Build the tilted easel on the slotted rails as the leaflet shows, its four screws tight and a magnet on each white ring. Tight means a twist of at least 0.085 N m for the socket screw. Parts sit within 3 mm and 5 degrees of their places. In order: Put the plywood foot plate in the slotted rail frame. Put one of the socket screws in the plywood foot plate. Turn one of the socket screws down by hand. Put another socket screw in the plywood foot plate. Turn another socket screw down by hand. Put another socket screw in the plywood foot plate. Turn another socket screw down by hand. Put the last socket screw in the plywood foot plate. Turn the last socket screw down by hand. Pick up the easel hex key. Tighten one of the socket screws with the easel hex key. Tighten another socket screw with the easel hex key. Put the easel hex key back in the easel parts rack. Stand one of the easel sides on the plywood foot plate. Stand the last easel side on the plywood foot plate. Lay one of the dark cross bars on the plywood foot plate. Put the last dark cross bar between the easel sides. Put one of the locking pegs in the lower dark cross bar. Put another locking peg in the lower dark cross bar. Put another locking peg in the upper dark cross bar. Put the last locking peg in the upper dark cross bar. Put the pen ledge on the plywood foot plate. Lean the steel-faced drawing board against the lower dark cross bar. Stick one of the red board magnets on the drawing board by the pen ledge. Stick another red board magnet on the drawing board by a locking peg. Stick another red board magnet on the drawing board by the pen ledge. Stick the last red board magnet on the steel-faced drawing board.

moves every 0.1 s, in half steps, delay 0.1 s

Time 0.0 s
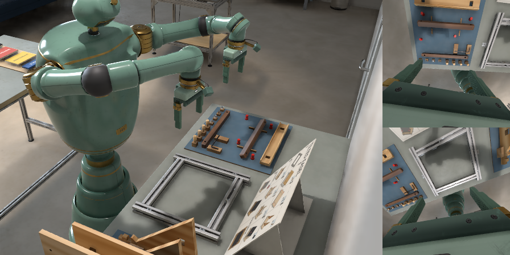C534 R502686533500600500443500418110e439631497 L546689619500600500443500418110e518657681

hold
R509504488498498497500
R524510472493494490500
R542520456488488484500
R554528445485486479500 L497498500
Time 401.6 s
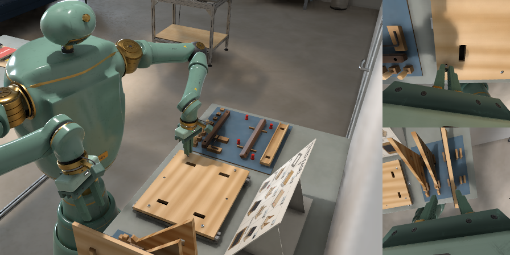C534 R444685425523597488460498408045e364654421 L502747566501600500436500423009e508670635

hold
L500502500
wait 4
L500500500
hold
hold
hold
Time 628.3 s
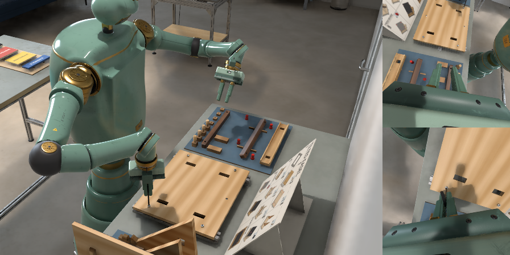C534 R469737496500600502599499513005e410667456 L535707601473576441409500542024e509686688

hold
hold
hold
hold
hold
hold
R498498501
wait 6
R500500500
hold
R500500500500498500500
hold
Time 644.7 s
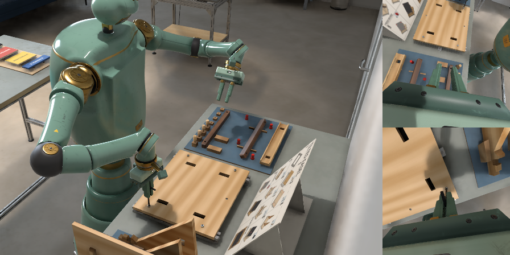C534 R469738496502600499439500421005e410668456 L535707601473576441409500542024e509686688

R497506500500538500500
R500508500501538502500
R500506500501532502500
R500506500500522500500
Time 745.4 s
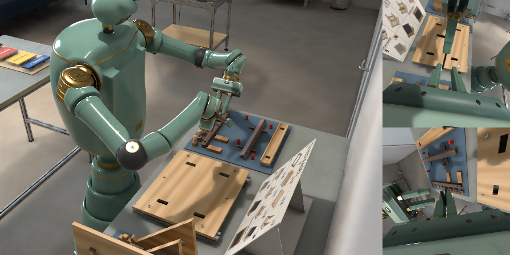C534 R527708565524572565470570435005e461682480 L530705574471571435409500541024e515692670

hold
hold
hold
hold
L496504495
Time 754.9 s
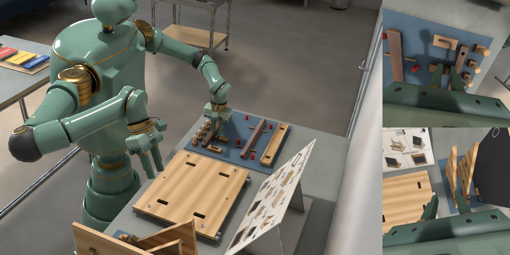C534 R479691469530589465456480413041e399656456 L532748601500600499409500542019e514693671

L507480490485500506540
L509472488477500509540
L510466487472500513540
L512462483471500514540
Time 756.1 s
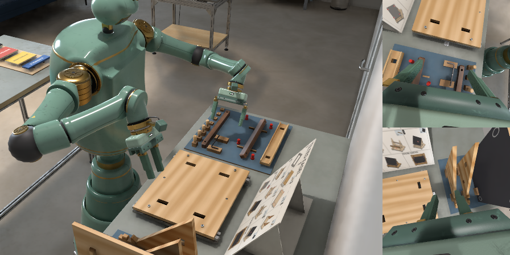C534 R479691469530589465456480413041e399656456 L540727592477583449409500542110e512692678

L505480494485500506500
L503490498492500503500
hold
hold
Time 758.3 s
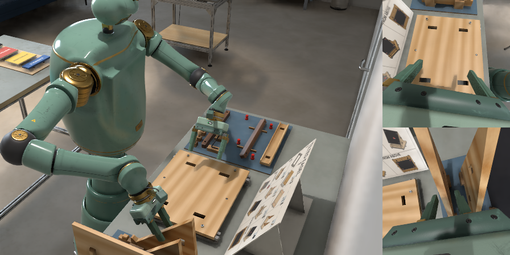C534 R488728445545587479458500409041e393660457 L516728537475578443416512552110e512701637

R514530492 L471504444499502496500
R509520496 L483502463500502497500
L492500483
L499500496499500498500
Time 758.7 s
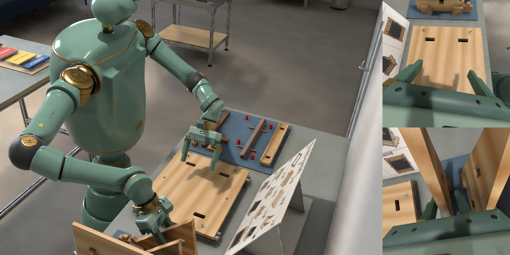C534 R491735443545587479458500409041e398663456 L509729524476579444418514555110e510700625

hold
hold
L498498501
hold
hold
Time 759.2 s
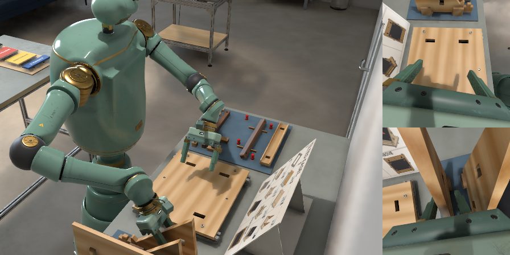C534 R491735443545587479458500409041e398663456 L509729524476579443418515555110e510700625

hold
R501500502500500500482
R502500503
hold
R500498503
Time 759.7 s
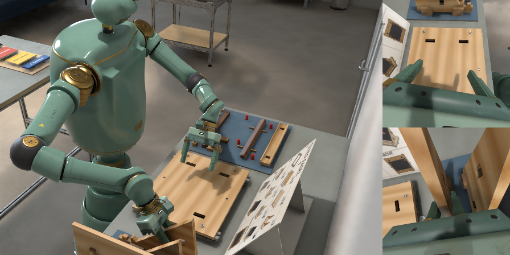C534 R492735444545587479458500409023e398663456 L509729524476579443418515555110e510700625

hold
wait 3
R500500500500500500478
hold
hold
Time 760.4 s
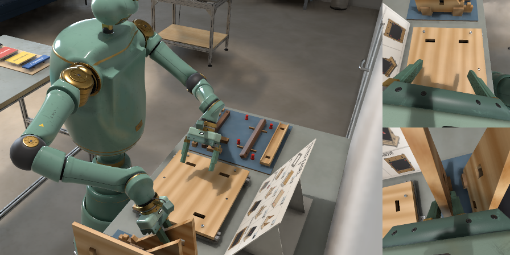C534 R492735444545587479458500409021e398663456 L509729524476579443418515555110e510700625

hold
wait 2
R498488501
R497474500
R498462501
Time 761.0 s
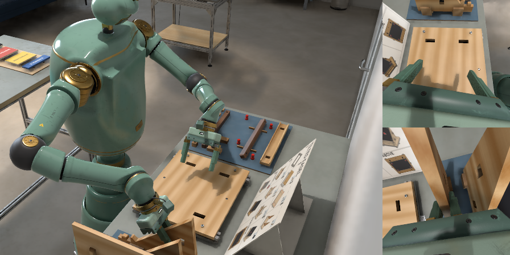C534 R492734444545587479458500409015e398663456 L509729524476579443418515555110e510700625

R498454501
R498452501
R501452502
R508454514
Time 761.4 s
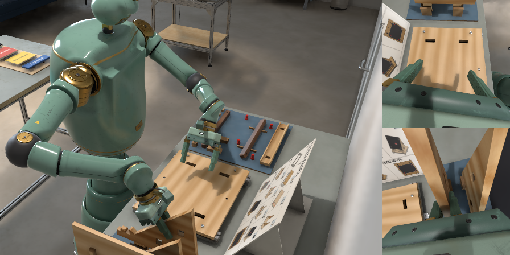C534 R491726444545587479458500409015e396661456 L509729524476579443418515555110e510700625

R513460530
R518470544
R518484554
R517494560
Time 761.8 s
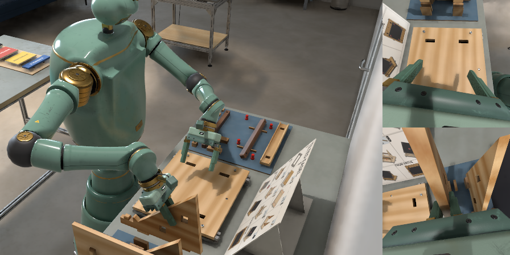C534 R494718451545587479458500409015e397660456 L509729524476579443418515555110e510700625

R518500564
R520502567500502500500e538504497
R520502567 Le496504498
R519502566
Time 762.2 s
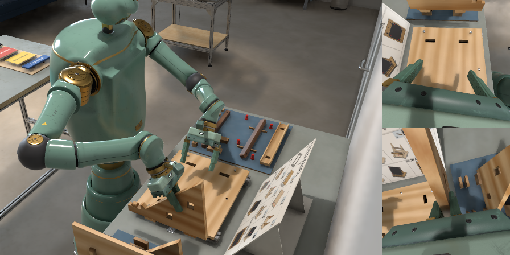C534 R499718464545587478457500410015e404662455 L509729524476579443418515555110e510700625

R518504564
R516502562
R515502564
R515502564e551506505
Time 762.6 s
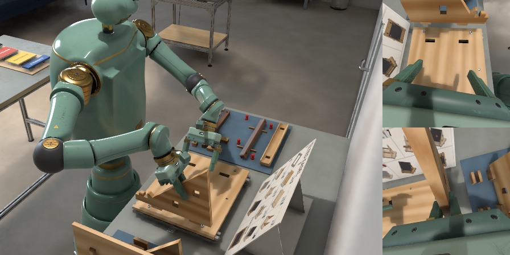C534 R502719476545587478457500410015e413664455 L509729524476579443418515555110e509701624

R515504561
R513502548
R507498532
R502496516
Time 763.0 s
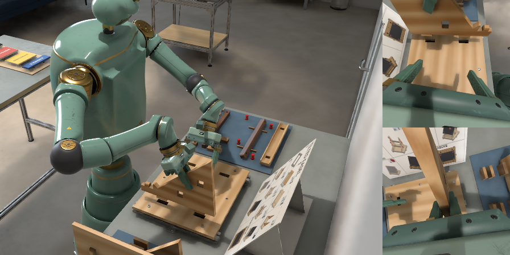C534 R506720489545587478457500410015e423666456 L509729524476579443418515555110e509701624

hold
hold
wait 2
R498502501
R498508501
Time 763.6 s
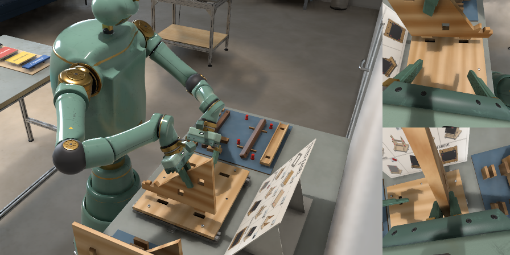C534 R506720490545587478457500410015e425666457 L509729524476579443418515555110e509701624

R498512501
R498514504
R498514504
R498514504
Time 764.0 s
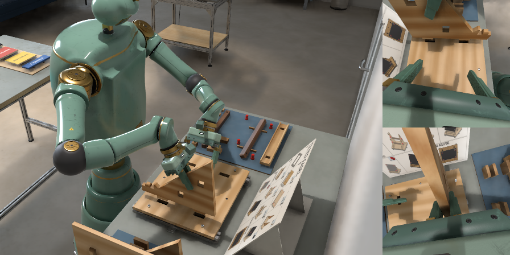C534 R506723490545587478457500410015e425668457 L509729524476579443418515555110e509701624

R498512501500498500500
R498506501
R498502501
hold
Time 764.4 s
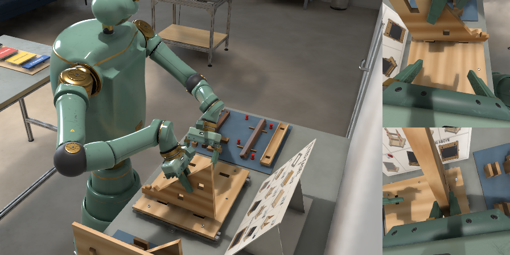C534 R506725490545587479458500409015e425669457 L509729524476579443418515555110e509701624

hold
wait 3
R498502501
R498504501
R498506501
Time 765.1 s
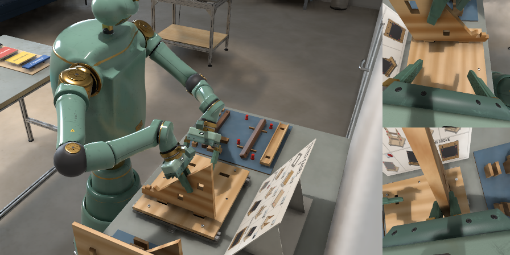C534 R506726490545587479458500409015e425669457 L509729524476579443418515555110e509701624

R498506501
R498506501
R501504502
R501504502
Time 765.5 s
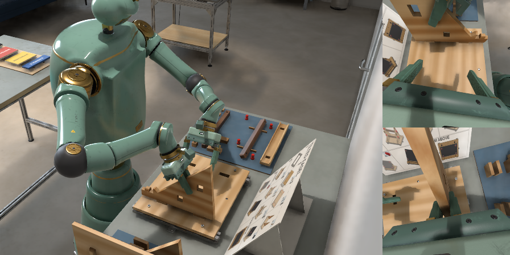C534 R505728490545587478458499409015e425670457 L509729524476579443418515555110e509701624

R500504503
R497506502
R497504502
R500504503
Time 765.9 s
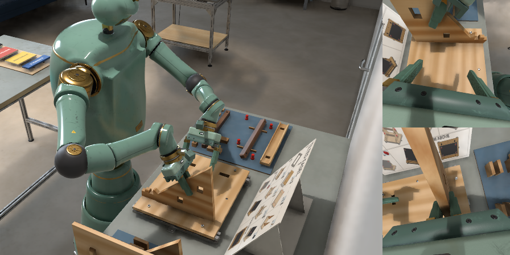C534 R505729490545587478458499409015e425670457 L509729524476579443418515555110e509701624

R501504502
hold
R500498500500500500500
hold
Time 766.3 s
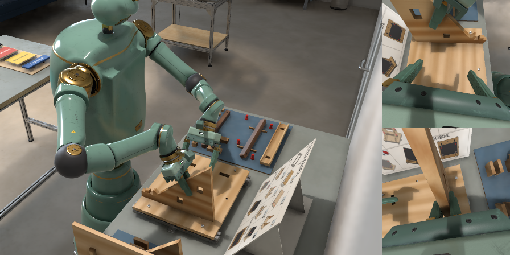C534 R505729490545587478457499410015e425670457 L509729524476579443418515555110e509701624

hold
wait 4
R498502501
R498508501
R498514501
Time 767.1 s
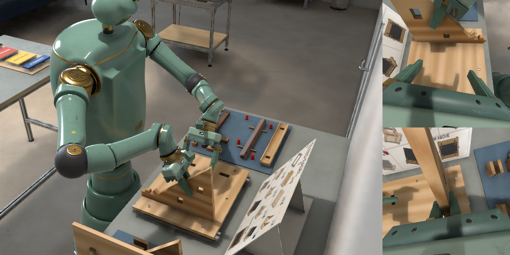C534 R506729490545587478457499410015e425670457 L509729524476579443418515555110e509701624

hold
hold
hold
hold
hold
R498512501
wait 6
R491492504500500500525
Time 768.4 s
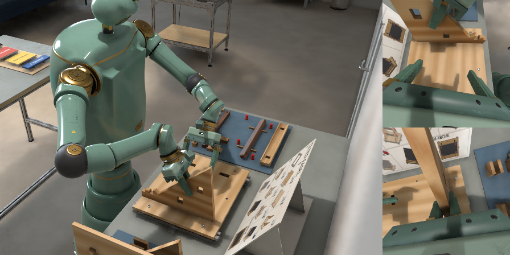C534 R506729490545587478457499410015e425671457 L509729524476579443418515555110e509701624

R480470507
R474450509502500499500
R472448513
R474452515
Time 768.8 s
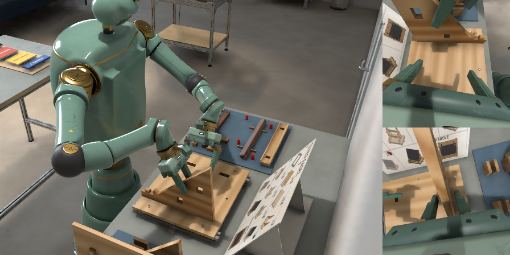C534 R502724492545587478458500409040e423668457 L509729524476579443418515555110e510701624

R478456514
R486472508
hold
R498498501
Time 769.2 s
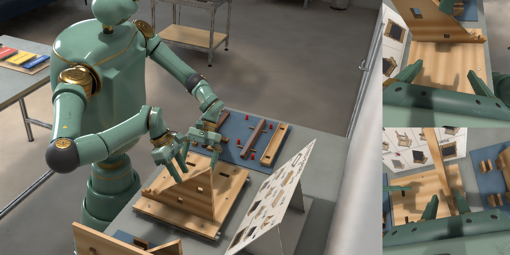C534 R498715494545587479458500409040e420665456 L509729524476579443418515555110e510701624

hold
hold
R492500479 L504498512
R483500453 L508498524
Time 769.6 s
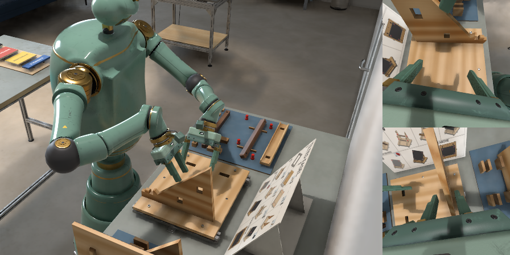C534 R498715494545587479458500409040e420665456 L509729524476579443418515555110e509701624

R476502433 L513500535
R472504421 L517500542
R470506415 L519500546
R468504414 L516500545
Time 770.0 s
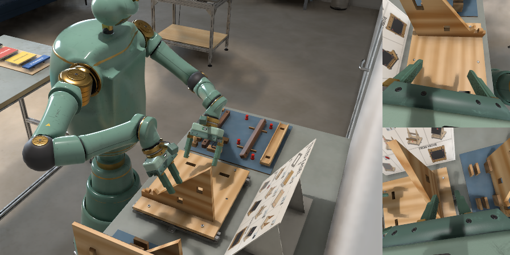C534 R492716479545587479458500409040e407662455 L513729532477579443418515555110e511702631

R469502411 L518498544
R469500411 L519498546
R470500413 L522500546
R471500414 L519500546
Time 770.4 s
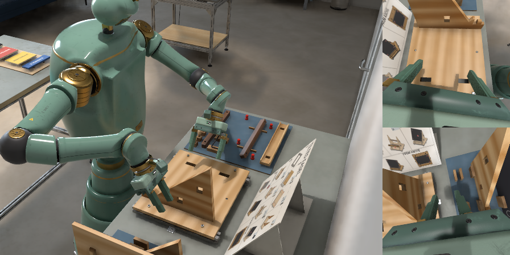C534 R486716460545587479458500409040e392659457 L517729541477579443418515555110e513702640

R469502411 L519500546
R467504412 L518500544
R467504412 L519500546
R472506416 L519500546
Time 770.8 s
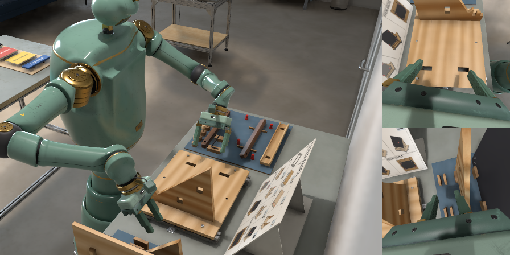C534 R479717442545587479458500409040e384656459 L521729551477579443418515555110e513702648

R484512435 L521500545
R497520455500502500500 L521500545
R510530473 L521500545
R516536485 L518500544
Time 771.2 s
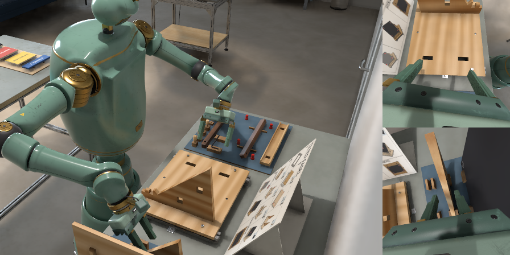C534 R477721429545587479457500410040e383655460 L525729561477579443418515555110e513701657

R518538491 L518500544
R517538492 L522498546e494498532
R518540491 L522498546
R520538490 L519500546
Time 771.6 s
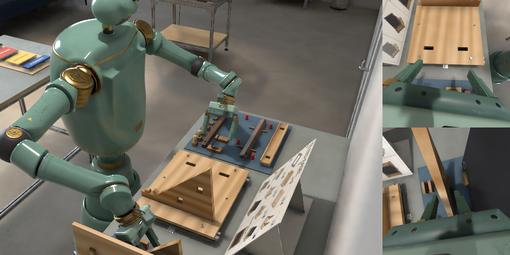C534 R480729427545587479457500410040e389658458 L530729570477579443418515555110e512700664

R517530492 L513500535
R510520497 L508500524
R502510499 L504498512
L501498504
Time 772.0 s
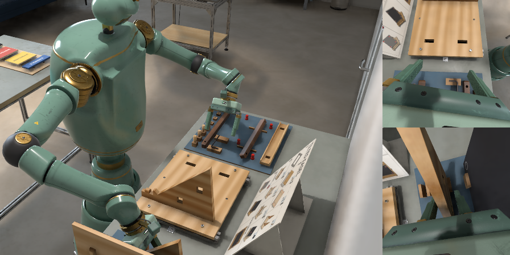C534 R484735425545587479457500410040e394661457 L533729577476579443418515555110e511699670

hold
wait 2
R501498502500500500482
R502498503
hold
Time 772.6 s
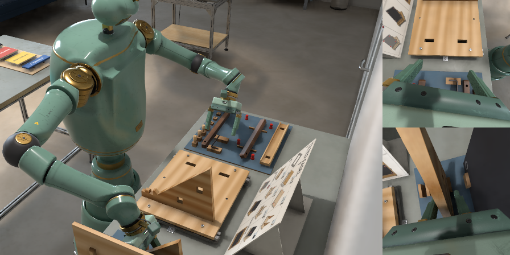C534 R484735425545587479457500410023e394661457 L533729577476579443418515555110e511699670

hold
hold
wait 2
R498500501500500500478
hold
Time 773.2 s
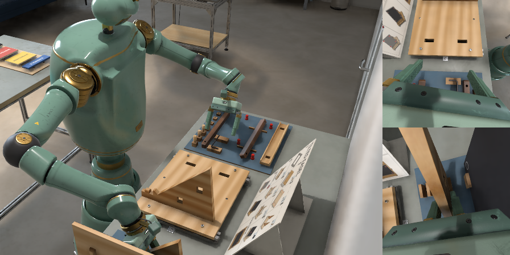C534 R484735425545587479457500410017e394661457 L533729577476579443418515555110e511699670

hold
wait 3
R498488501
R498474501
R500460500
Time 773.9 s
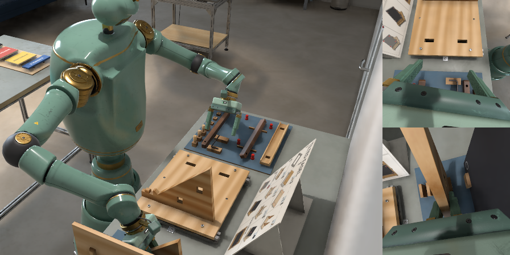C534 R484734426545587479457500410015e394661457 L533729577476579443418515555110e511699670

R500452500499498498500
R501446502
R502442506
R499432518
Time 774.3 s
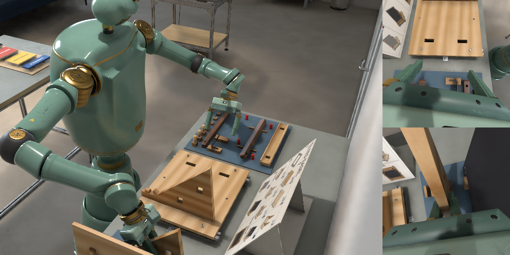C534 R484724426545587479458500409015e391659457 L533729577476579443418515555110e511699670

R497422530
R495416534
R495414531
R497412530
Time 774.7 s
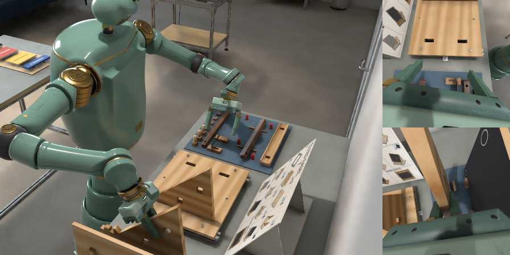C534 R483708432545587479458500409015e388656458 L533729577476579443418515555110e511699670

R498414531
R497416532
R494418532
R494418532
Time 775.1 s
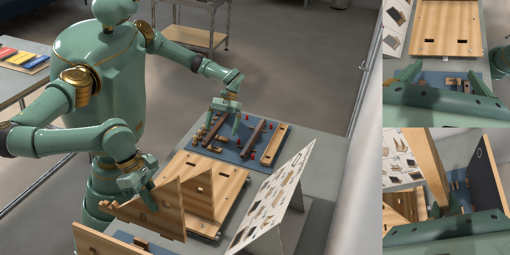C534 R482690438545587479458500409015e386655458 L533729577476579443418515555110e511699670

R498420534
R509436548
R519448566
R524458577e547496490
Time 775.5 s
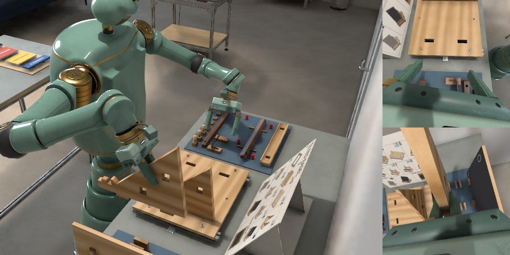C534 R483675447545587479458500409015e389654458 L533729577476579443418515555110e511699670

R527462580
R528468581e558490492
R528474579 Le503508500
R530482580e562484496
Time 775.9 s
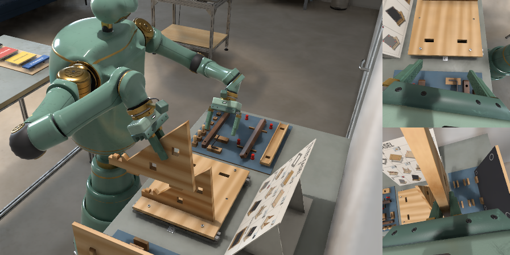C534 R488668463545587478457500410015e400653456 L533729577476579443418515555110e511698670

R534494582 Le504506502
R535492584e565472504
R535502584 Le504510502
R535494581e570470513
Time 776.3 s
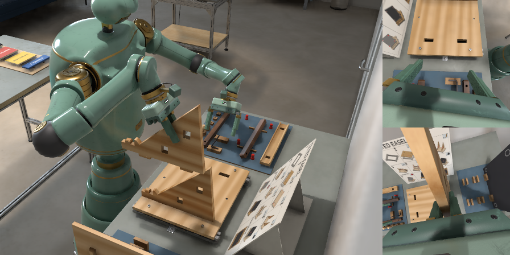C534 R495667478545587478457500410015e415651455 L532730577476579443418514555110e511698670

R532502576 Le504508502
R520494550e541476512
Le504510502
hold
